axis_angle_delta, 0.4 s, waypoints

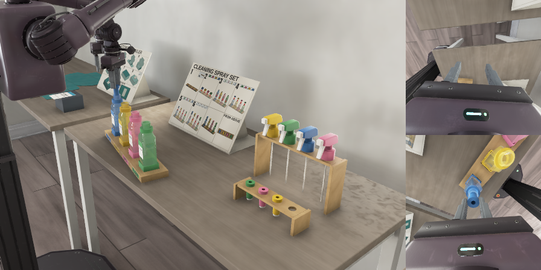R 390 84 235, 0 0 -100, -83 -55 0, 27. L 476 349 236, 0 0 -100, 98 -19 0, 58. Base. Camera -293 -1338 679, 57 72 -40, 78 -62 0

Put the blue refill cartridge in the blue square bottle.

right position: 0.0 -0.1 -2.8; rotation: 0.69 -0.72 0.13 0.1; gripper: 1.7
left position: 0.0 0.0 0.0; rotation: 0.31 -0.36 0.88 0.1
base: 0.0 0.0 0.0
